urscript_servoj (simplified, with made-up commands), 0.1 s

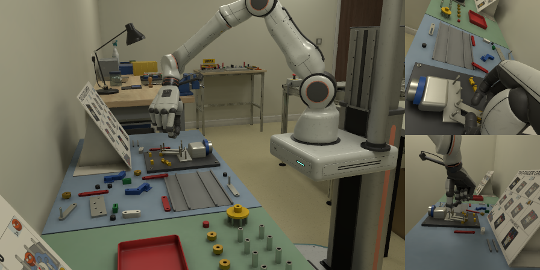R joints 39 28 99 15 81 -140, 522 -218 897, -7 2 -100, 51 86 -1, 6, tips 24 47 155, 25 86 157, 9 63 96, -14 59 86, -31 56 78. Torso joints 492. Base. Camera 804 1017 1264, -29 -92 -28, -95 31 -2
servoj([0.6834, 0.4958, 1.7238, 0.2654, 1.4093, -2.4431])
rq_move(243)
set_thumb([0.024, 0.047, 0.155])
set_index([0.025, 0.086, 0.157])
set_middle([0.009, 0.063, 0.096])
set_ring([-0.014, 0.059, 0.086])
set_little([-0.031, 0.056, 0.078])
set_torso([0.492])
set_base([0.000, 0.000, 0.0000])

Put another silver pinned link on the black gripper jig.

servoj([0.6845, 0.5081, 1.7283, 0.2745, 1.3944, -2.4488])
rq_move(245)
set_middle([0.009, 0.064, 0.101])
set_ring([-0.014, 0.057, 0.092])
set_little([-0.031, 0.057, 0.082])
set_torso([0.506])
set_base([0.000, 0.000, -0.0002])
